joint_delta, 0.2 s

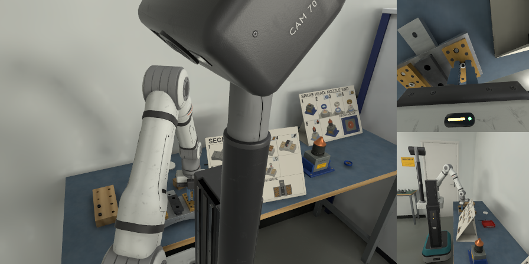R joints 126 36 114 0 29 -15, -227 -390 71, -1 0 -100, -93 36 0, 10. Torso joints 588. Base. Camera 79 369 806, -36 -81 -47, -91 41 0

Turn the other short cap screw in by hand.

R501499501507501772490
